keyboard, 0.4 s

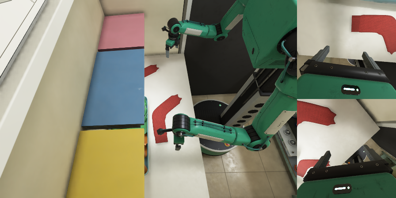R 111 829 879, 0 100 0, 63 0 78, 110. L 89 846 238, 0 100 0, 7 0 100, 110. Base. Camera 1027, -7 86 50, 100 8 0

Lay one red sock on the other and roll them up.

R> f8 w1 L> a1 f7 w1
